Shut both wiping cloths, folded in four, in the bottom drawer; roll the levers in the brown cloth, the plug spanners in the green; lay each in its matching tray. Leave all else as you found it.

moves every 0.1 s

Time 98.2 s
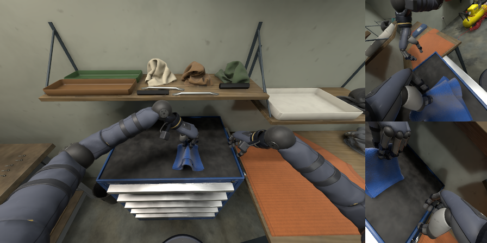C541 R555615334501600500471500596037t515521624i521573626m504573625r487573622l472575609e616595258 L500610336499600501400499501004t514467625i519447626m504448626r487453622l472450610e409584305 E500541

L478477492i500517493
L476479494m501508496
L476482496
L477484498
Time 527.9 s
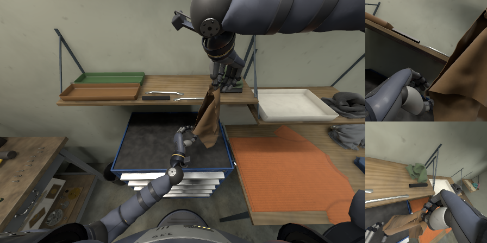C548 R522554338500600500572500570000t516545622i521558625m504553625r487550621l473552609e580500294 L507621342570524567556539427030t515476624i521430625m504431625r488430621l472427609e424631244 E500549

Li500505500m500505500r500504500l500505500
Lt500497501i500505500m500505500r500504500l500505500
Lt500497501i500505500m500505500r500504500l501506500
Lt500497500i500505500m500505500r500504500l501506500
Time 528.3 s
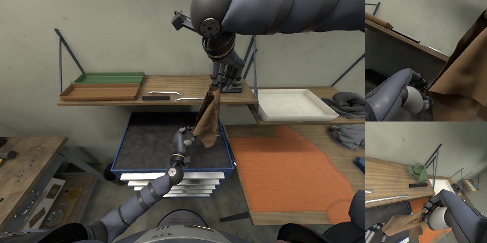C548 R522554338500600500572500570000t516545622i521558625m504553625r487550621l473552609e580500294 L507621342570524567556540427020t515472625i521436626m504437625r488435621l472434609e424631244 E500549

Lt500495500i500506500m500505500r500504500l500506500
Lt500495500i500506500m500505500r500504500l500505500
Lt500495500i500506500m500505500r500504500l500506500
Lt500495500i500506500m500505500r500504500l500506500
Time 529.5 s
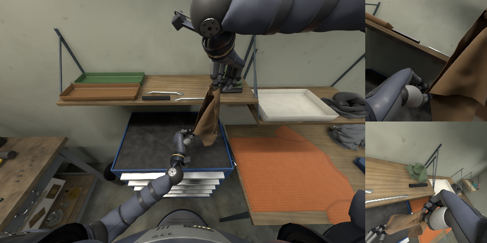C548 R522554338500600500572500570000t516545622i521558625m504553625r487550621l473552609e580500294 L507621342570524567556539427000t515461625i521448626m504451625r488452621l472451610e424631244 E500549

Lt501486495
hold
hold
hold
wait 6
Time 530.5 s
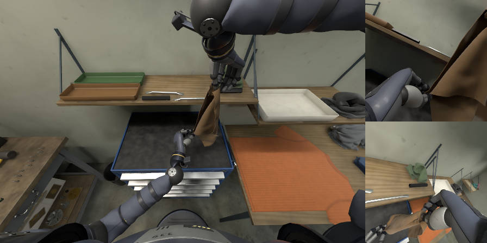C548 R522554338500600500572500570000t516545622i521558625m504553625r487550621l473552609e580500294 L507621342570524567556540427000t515461625i522449626m504451625r488453621l472451610e424631244 E500549

R499501500e497494497 L496499499500500501500
R499502500t501513494e496492495 L492497499t501481493i498511496m500505498
R499502500t501512495i499490496e497493495 L488496499501500502500t502479492i498512495
R498502500500499500500t501511495e498495496 L485495499501501502500
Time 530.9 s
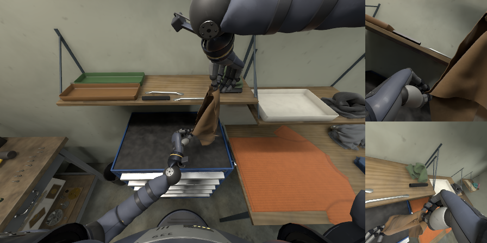C548 R522554338500600500572500570000t516545622i521558625m504553625r487550621l473552609e579498293 L504620342569525567556541428000t515461625i521449626m504452625r488453621l472451610e421630244 E500549

R498503501500498500500e498497499 L483494498501501503500
R498504501i499491497 L481494498501501503500
R498504501500499500500t501511496 L481494499501500503500
R499504500500499500500 L481494499501500503500
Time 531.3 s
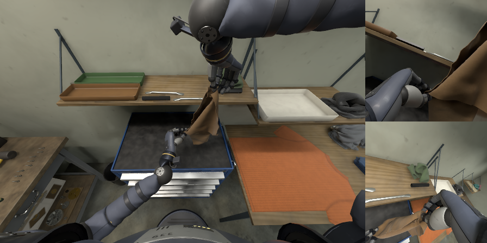C548 R521556339500600500570500571000t515545622i521558625m504553625r487550621l473552609e578497293 L497619341569527567553544427000t515460625i521448626m504452625r488453621l472451610e413629243 E500549

R499504500500498500500 L483494499501501503500
R499503500 L485495499501501503500e481493502
R499502500 L488495499
R499502500500499499500 L491497499500500501500
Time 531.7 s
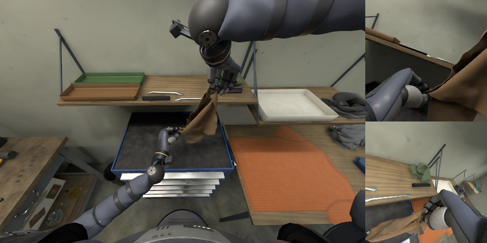C548 R521557339500600500569500572000t515545622i521558625m504553625r487550621l473552609e578498293 L489616341569529567550547428000t515460625i521448626m504452625r488453621l472451610e406626243 E500549

L495498500
R500500499500500500500
hold
hold
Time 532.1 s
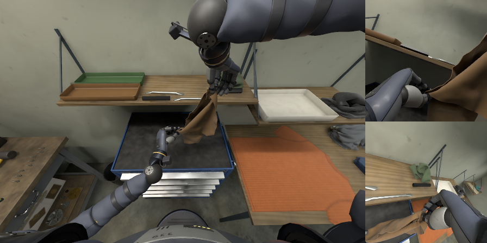C548 R520558339500600500568500573000t515545622i521558625m504553625r487550621l473552609e578498293 L488615341568530567550547428000t515460625i521448626m504452625r488453621l472451610e405625243 E500549

hold
hold
hold
hold
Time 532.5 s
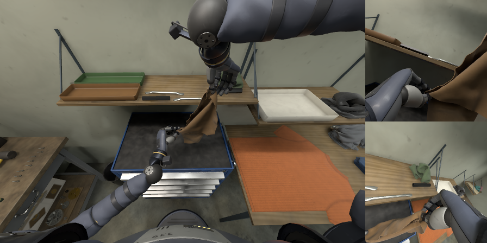C548 R520558339500600500569500573000t515545622i521558625m504553625r487550621l473552609e578498293 L488616341568530567550547428000t515460625i521448626m504452625r488453621l472451610e405625243 E500549

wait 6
R500500500
hold
hold
hold
L499502499
L499504499500500499500t501488495i499506498m500499499r499495501l499496500
L499506498499500498500t500502498i500494499m500489500r499486501l499490501
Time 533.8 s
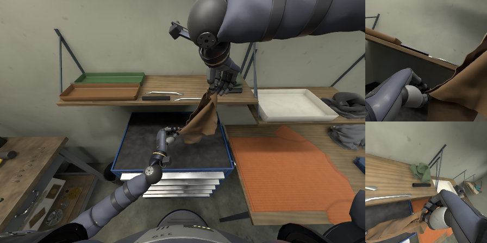C548 R520558339500600500569500573000t515545622i521558625m504553625r487550621l473552609e578498293 L488616340568529567550547428000t515460625i521448626m504451625r487452622l472450610e405625242 E500549

L498506498499499497500t500512499i500487500m500480501r500483500l499483501
L497507498499499496500t500515500i500485499m500484500r501488500l501484499
L497507498499499496500i500488500m500491500r501491500l501489499
L497508498499499496500t500505501i500495500l501495499
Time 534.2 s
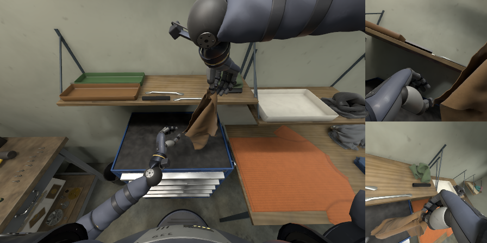C548 R520558339500600500569500573000t515545622i521558625m504553625r487550621l473552609e578498294 L487619339569527567554543427025t515473624i521434625m504433625r488435622l472432609e405626239 E500549

L497508498499499497500t500501500i500499500
L498507498499500498500
L499504498499500498500
L499502499
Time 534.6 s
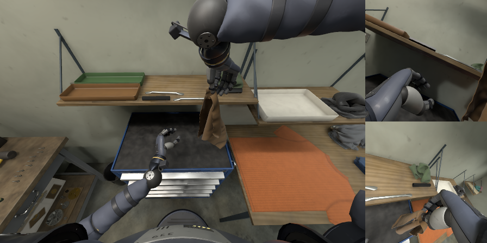C548 R520558339500600500569500573000t515545622i521558625m504553625r487550621l473552609e578498294 L486622339570525567556540427026t515474624i521432625m504433625r488432622l472430609e406626237 E500549

hold
hold
hold
hold
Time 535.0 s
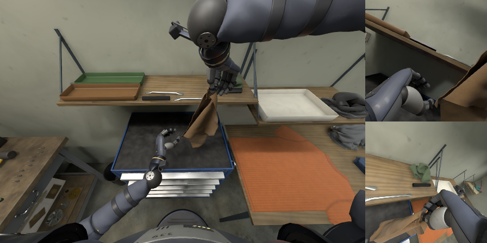C548 R520558339500600500569500573000t515545622i521558625m504553625r487550621l473552609e578498293 L486622339570525567556540427026t515474624i521432625m504433625r488432622l472430609e406626237 E500549

hold
hold
hold
hold
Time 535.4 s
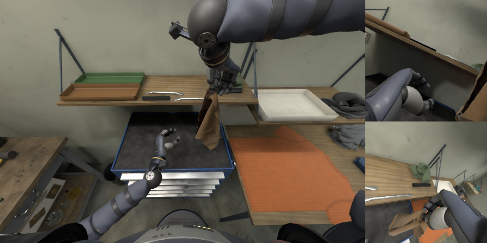C548 R520558339500600500569500573000t515545622i521558625m504553625r487550621l473552609e578498294 L486622339570525567556540427026t515474624i521432625m504433625r488432622l472430609e406626237 E500549

hold
hold
hold
hold
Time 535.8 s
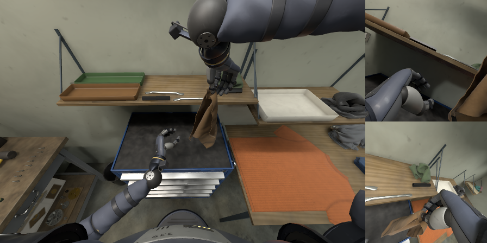C548 R520558339500600500569500573000t515545622i521558625m504553625r487550621l473552609e578498293 L486622339570525567556540427026t515474624i521432625m504433625r488432622l472430609e406626237 E500549

hold
hold
hold
hold
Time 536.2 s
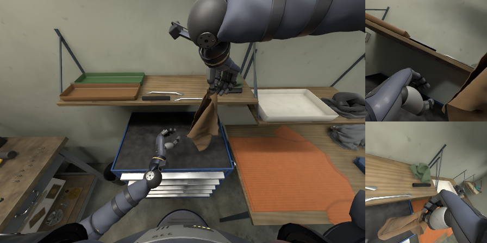C548 R520558339500600500569500573000t515545622i521558625m504553625r487550621l473552609e578498293 L486622339570525567556540427026t515474624i521432625m504433625r488432622l472430609e406626237 E500549

hold
hold
hold
hold
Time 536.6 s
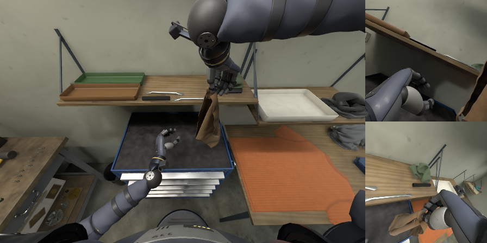C548 R520558339500600500569500573000t515545622i521558625m504553625r487550621l473552609e578498294 L486622339570525567556540427026t515474624i521432625m504433625r488432622l472430609e406626237 E500549

hold
hold
hold
hold
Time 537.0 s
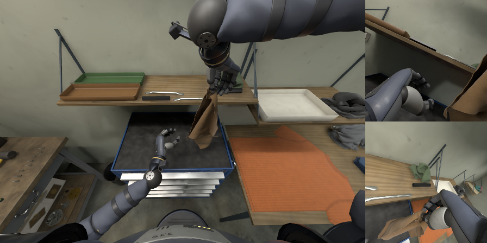C548 R520558339500600500569500573000t515545622i521558625m504553625r487550621l473552609e578498293 L486622339570525567556540427026t515474624i521432625m504433625r488432622l472430609e406626237 E500549

hold
hold
hold
hold
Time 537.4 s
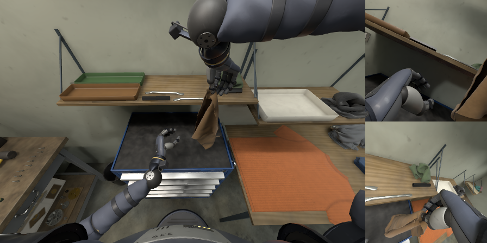C548 R520558339500600500569500573000t515545622i521558625m504553625r487550621l473552609e578498293 L486622339570525567556540427026t515474624i521432625m504433625r488432622l472430609e406626237 E500549

hold
hold
hold
hold
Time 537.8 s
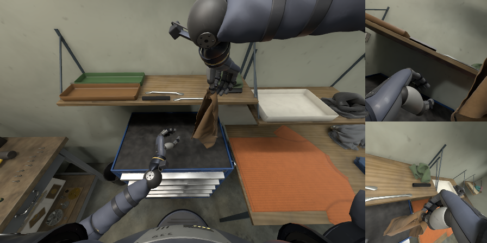C548 R520558339500600500569500573000t515545622i521558625m504553625r487550621l473552609e578498293 L486622339570525567556540427026t515474624i521432625m504433625r488432622l472430609e406626237 E500549

hold
hold
hold
hold
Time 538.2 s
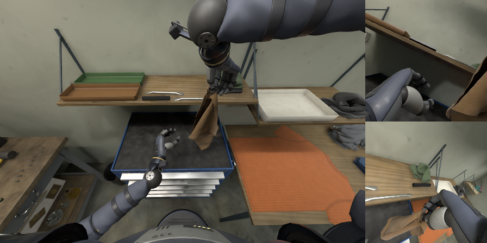C548 R520558339500600500569500573000t515545622i521558625m504553625r487550621l473552609e578498293 L486622339570525567556540427026t515474624i521432625m504433625r488432622l472430609e406626237 E500549

hold
hold
hold
hold
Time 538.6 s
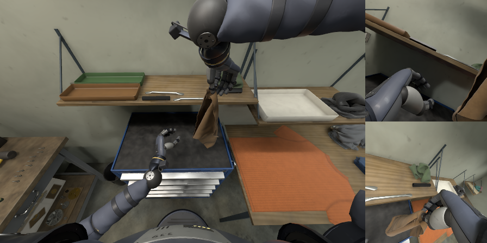C548 R520558339500600500569500573000t515545622i521558625m504553625r487550621l473552609e578498293 L486622339570525567556540427026t515474624i521432625m504433625r488432622l472430609e406626237 E500549

hold
hold
hold
hold
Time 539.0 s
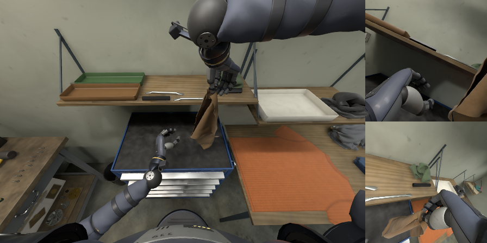C548 R520558339500600500569500573000t515545622i521558625m504553625r487550621l473552609e578498293 L486622339570525567556540427026t515474624i521432625m504433625r488432622l472430609e406626237 E500549

hold
hold
hold
hold
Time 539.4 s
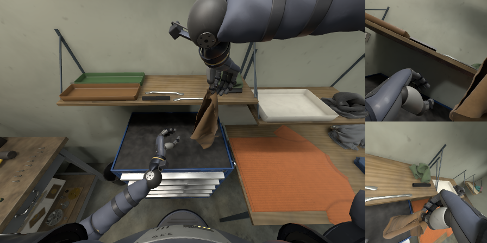C548 R520558339500600500569500573000t515545622i521558625m504553625r487550621l473552609e578498293 L486622339570525567556540427026t515474624i521432625m504433625r488432622l472430609e406626237 E500549

hold
hold
hold
hold
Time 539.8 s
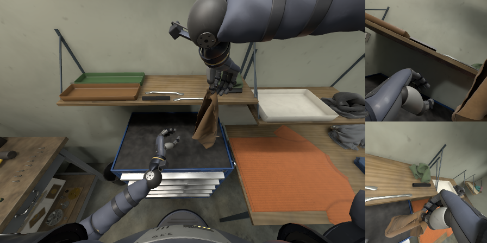C548 R520558339500600500569500573000t515545622i521558625m504553625r487550621l473552609e578498293 L486622339570525567556540427026t515474624i521432625m504433625r488432622l472430609e406626237 E500549

hold
hold
hold
hold
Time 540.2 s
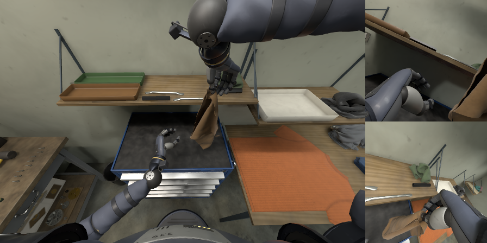C548 R520558339500600500569500573000t515545622i521558625m504553625r487550621l473552609e578498293 L486622339570525567556540427026t515474624i521432625m504433625r488432622l472430609e406626237 E500549

hold
hold
hold
hold
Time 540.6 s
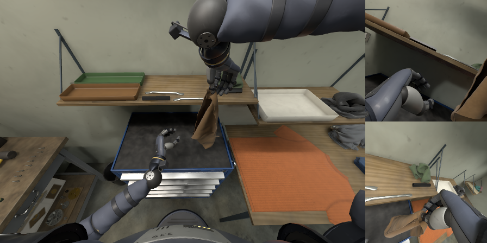C548 R520558339500600500569500573000t515545622i521558625m504553625r487550621l473552609e578498293 L486622339570525567556540427026t515474624i521432625m504433625r488432622l472430609e406626237 E500549

hold
hold
hold
hold
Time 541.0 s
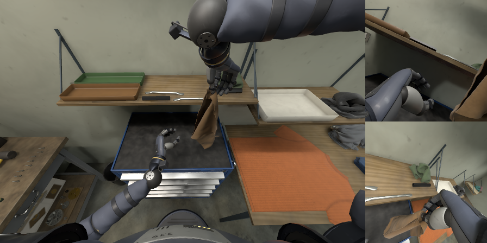C548 R520558339500600500569500573000t515545622i521558625m504553625r487550621l473552609e578498293 L486622339570525567556540427026t515474624i521432625m504433625r488432622l472430609e406626237 E500549

hold
hold
hold
hold
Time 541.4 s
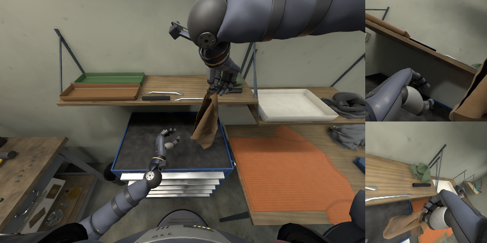C548 R520558339500600500569500573000t515545622i521558625m504553625r487550621l473552609e578498293 L486622339570525567556540427026t515474624i521432625m504433625r488432622l472430609e406626237 E500549

hold
hold
hold
hold
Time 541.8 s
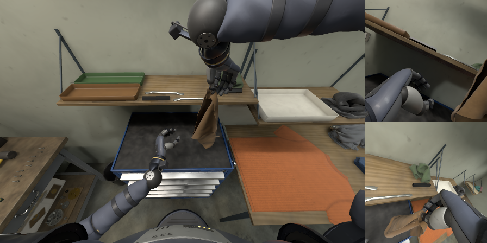C548 R520558339500600500569500573000t515545622i521558625m504553625r487550621l473552609e578498293 L486622339570525567556540427026t515474624i521432625m504433625r488432622l472430609e406626237 E500549

hold
hold
hold
hold
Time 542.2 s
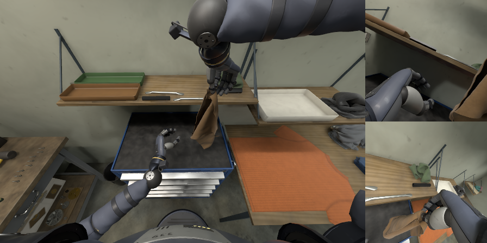C548 R520558339500600500569500573000t515545622i521558625m504553625r487550621l473552609e578498293 L486622339570525567556540427026t515474624i521432625m504433625r488432622l472430609e406626237 E500549

hold
hold
hold
L502501497
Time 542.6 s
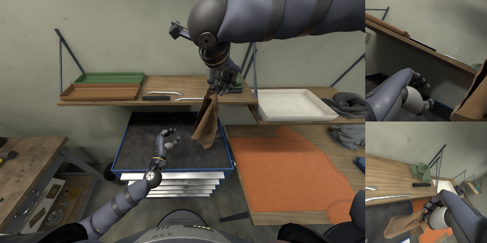C548 R520558339500600500569500573000t515545622i521558625m504553625r487550621l473552609e578498293 L486622339570525567556540427026t515474624i521432625m504433625r488432622l472430609e406626237 E500549

L504502494500500499500
L506504491500500498500
L507505489500499498500
L510506488499499498500
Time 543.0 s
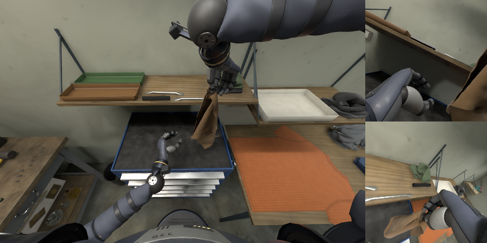C548 R520558339500600500569500573000t515545622i521558625m504553625r487550621l473552609e578498293 L488624335570524568557539427026t515474624i521432625m504433625r488432622l472430609e408627234 E500549

L513506488499499497500e508503494
L514507488499499497500e509503495
L514507490499500496500e512504494
L515506493499499496500e514505495
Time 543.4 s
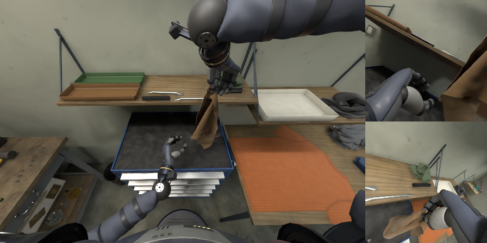C548 R520558339500600500569500573000t515545622i521558625m504553625r487550621l473552609e578498293 L494627330570521568560534427026t515474624i521432625m504433625r488432622l472430609e412628231 E500549

L516505496499499496500
L516502503499500497500
L514500509
L510500512
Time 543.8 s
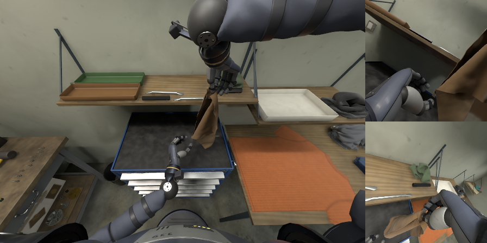C548 R520558339500600500569500573000t515545622i521558625m504553625r487550621l473552609e578498294 L501627332571519568561531428026t515474624i521432625m504433625r488432622l472430609e419630232 E500549

L507501513
L504500511
L503499508
L501499504
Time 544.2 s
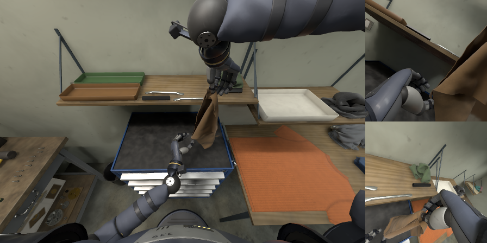C548 R520558339500600500569500573000t515545622i521558625m504553625r487550621l473552609e578498293 L503627336571519568561531427026t515474624i521432625m504433625r488432622l472430609e422631236 E500549

L500499502
hold
L500500500
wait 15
L502499501
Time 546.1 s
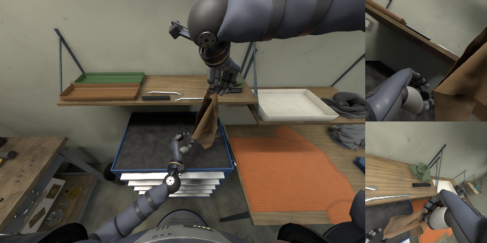C548 R520558339500600500569500573000t515545622i521558625m504553625r487550621l473552609e578498293 L503627336571519568561531427026t515474624i521432625m504433625r488432622l472430609e422631236 E500549

L503499502
L504499503
L503499503
hold
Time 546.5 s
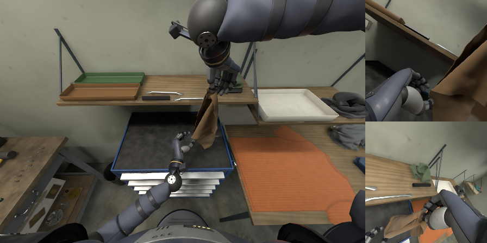C548 R520558339500600500569500573000t515545622i521558625m504553625r487550621l473552609e578498293 L504627338571519568561531427026t515474624i521432625m504433625r488432622l472430609e424631237 E500549

hold
L500500500
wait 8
Lt500499500i500501500m500501500r500502500l500501500
Lt500495500i500505500m500505500r500506500l500505500
hold
